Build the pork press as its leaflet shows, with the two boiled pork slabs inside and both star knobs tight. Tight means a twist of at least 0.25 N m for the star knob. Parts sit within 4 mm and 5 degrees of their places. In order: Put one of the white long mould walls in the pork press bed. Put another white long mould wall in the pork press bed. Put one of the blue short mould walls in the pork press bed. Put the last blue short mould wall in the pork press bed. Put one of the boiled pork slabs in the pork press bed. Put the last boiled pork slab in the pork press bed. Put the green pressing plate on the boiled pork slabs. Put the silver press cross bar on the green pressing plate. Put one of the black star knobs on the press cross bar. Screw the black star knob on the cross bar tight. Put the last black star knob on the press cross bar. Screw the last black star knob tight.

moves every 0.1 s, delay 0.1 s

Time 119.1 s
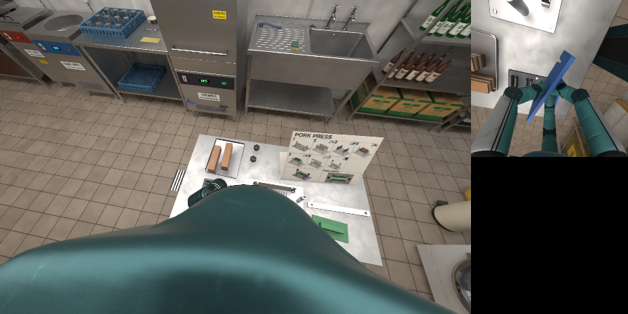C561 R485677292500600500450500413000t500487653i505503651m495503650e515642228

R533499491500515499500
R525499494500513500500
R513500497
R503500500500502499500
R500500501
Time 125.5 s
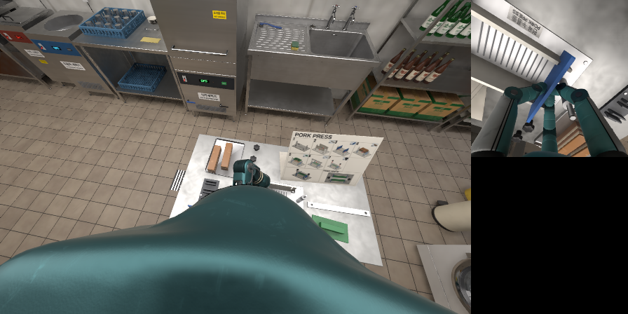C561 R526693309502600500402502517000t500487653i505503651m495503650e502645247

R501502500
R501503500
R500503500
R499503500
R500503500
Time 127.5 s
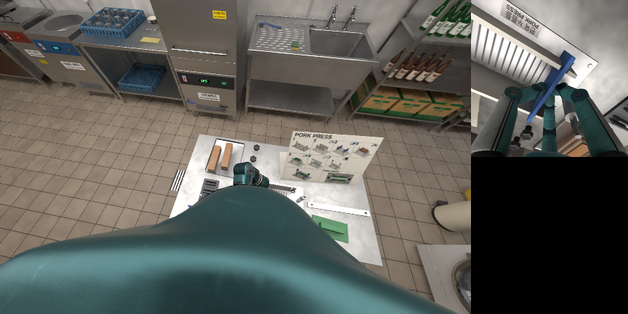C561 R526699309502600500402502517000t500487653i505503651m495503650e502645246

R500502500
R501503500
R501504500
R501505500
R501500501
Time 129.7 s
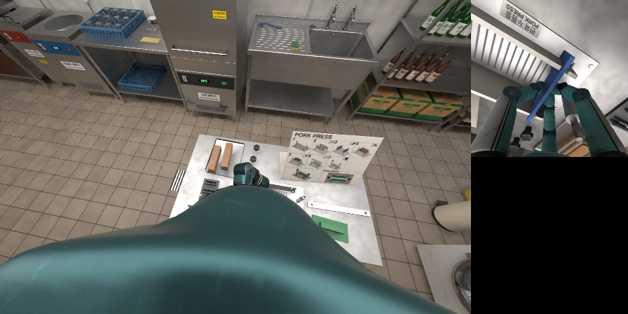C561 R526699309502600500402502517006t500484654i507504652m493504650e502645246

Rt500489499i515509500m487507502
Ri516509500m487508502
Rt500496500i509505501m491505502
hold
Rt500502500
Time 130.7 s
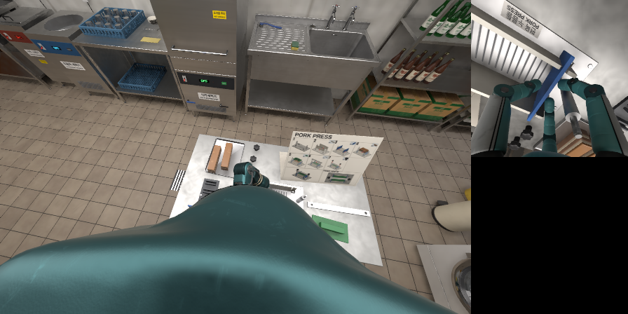C561 R526696309502600500402502517032t500475653i521512652m479512652e502645246

R499464500500499500500
R494463500500494501500
R489468500499488501500
R485477500499485501500
R483484501500483500500
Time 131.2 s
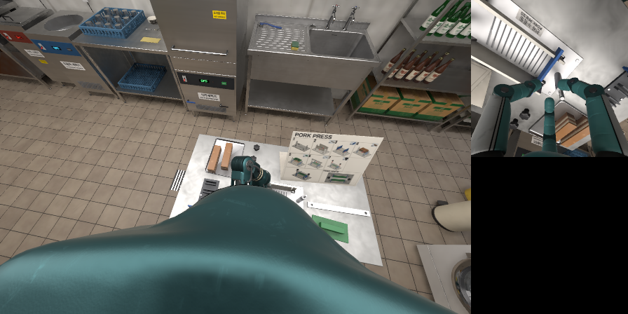C561 R522680309501600500400501504032t500475653i521512652m479512652e501645247

R482490500500482501500
R482492500500482501500
R481494498500482501500
R479495497500482501500
R477497494500482501500
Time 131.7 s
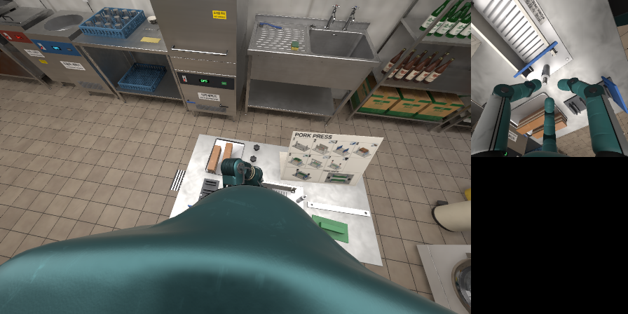C561 R513676308500600500404500472032t500475653i521512652m479512652e502645243

R474498492500483500500
R473499489500483500500
R472499488500482501500
R472500487500482501500
R471500487500482501500
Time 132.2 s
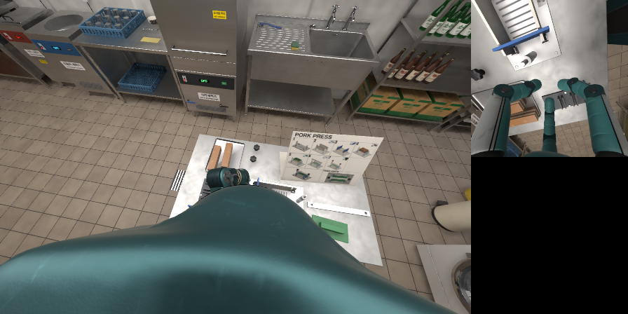C561 R499675303500600500417500444032t500475653i521512652m479512652e505644236

R471501487500483501500
R471501487499483501500
R471501487500482500500
R472501486500482500500
R472501486500482501500
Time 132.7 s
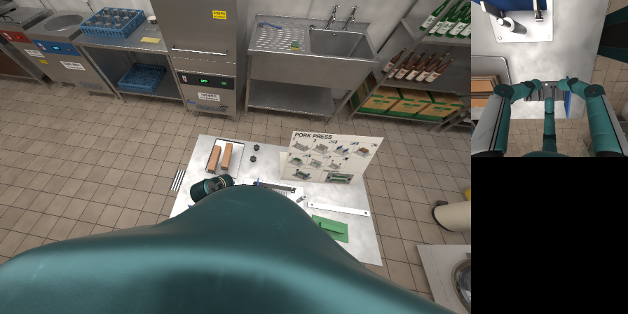C561 R484675296501600500439501421032t500475653i521512652m479512652e510643234

R472501486499482501500
R472500486499482501500
R471500486500483501500
R470500487500483501500
R471503488500483500500
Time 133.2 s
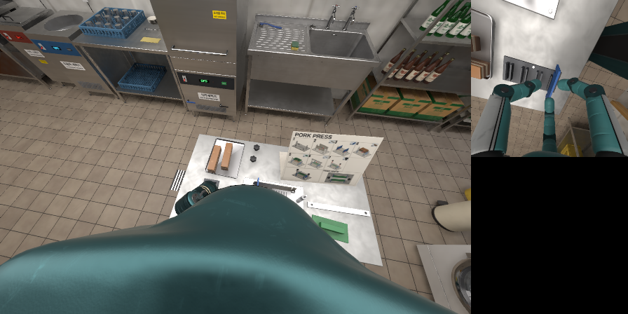C561 R469675289500600501466501406032t500475653i521512652m479512652e513644237

R477513490499485500500
R484524492499489501500
R492527496
R497522499500498501500
R499513500
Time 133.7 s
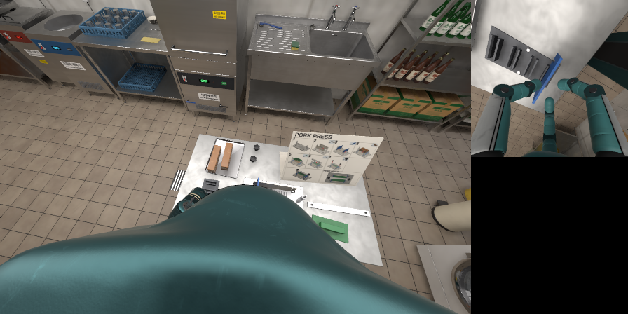C561 R462685286500600500482500402032t500475653i521512652m479512652e515643238

hold
hold
hold
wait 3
R500503500
R501508500
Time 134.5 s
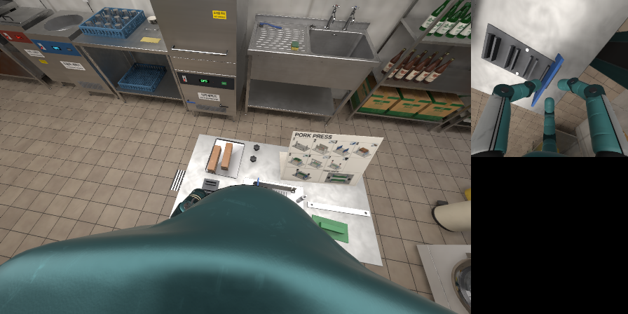C561 R462687286500600500482500402032t500475653i521512652m479512652e515643237

R502513500
R502516500
R501518500
R500518500
R500514500
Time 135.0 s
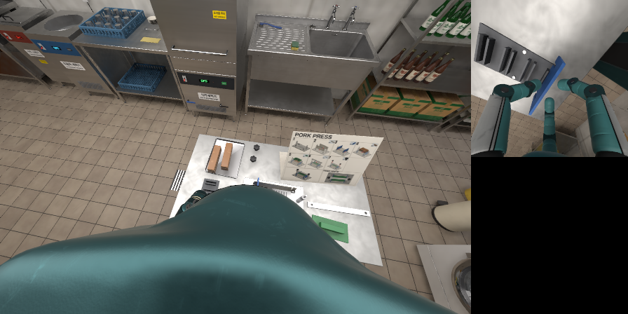C561 R462694286500600500482500402032t500475653i521512652m479512652e517643237

R500510500
hold
R500502500
hold
hold
Rt500505500i497498500m504498500
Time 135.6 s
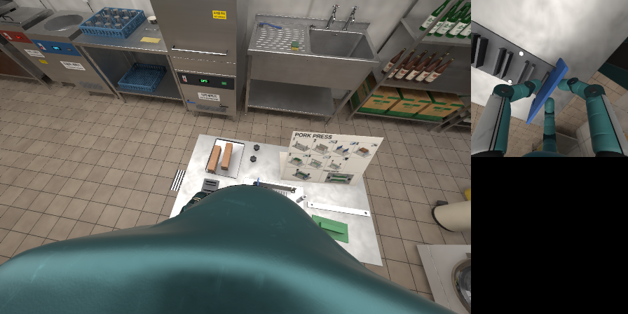C561 R462698286500600500482500402032t500475653i521512652m479512652e517643236

hold
Rt500505500m504498500
Rt500505500i497498500m504498500
Rt500505500i497498500m504498500
Rt500505500i497498501m504498500
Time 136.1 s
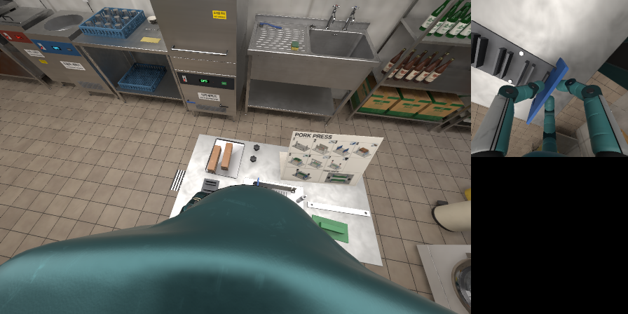C561 R462698286500600500482500402020t500483653i517510652m484509652e517643236

Rt500505500i497498500m504498500
Rt500505500i496498500m504498500
Rt500505500i495497500m504497500
Rt500500499m500500499
Rt500499499i495497500m500500499
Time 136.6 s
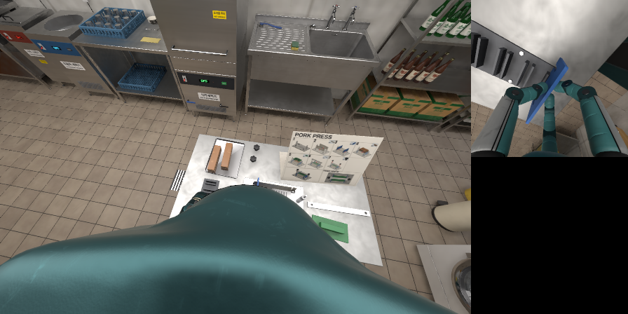C561 R462698286500600500482500402011t500488653i513508653m487507653e517643236

Ri494497499
Rt500501500i499499499
Rt500513494i486492491m514492492
Rt500524486i475485480m527485481
Rt500530479i467480469m533481471
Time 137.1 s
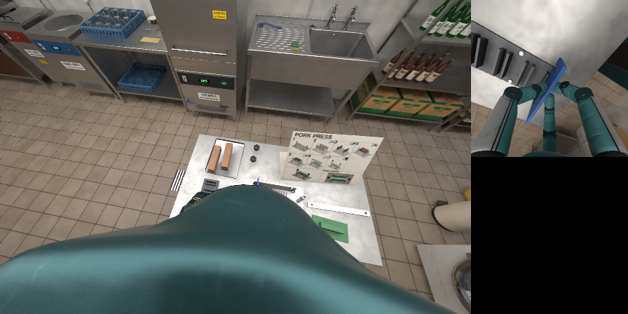C561 R462698286500600500482500402003t500487653i507504651m493504650e517643236

Rm529483474
Ri470483473
Rt500530480
hold
hold
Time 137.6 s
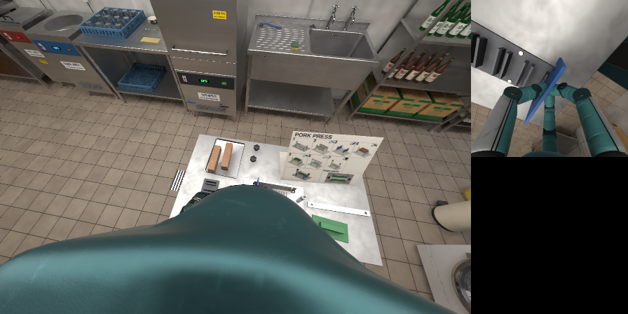C561 R462698286500600500482500402001t500487652i506503650m494503649e517643236

R500492500
R500484500
R499480500
R499481500
R499481500
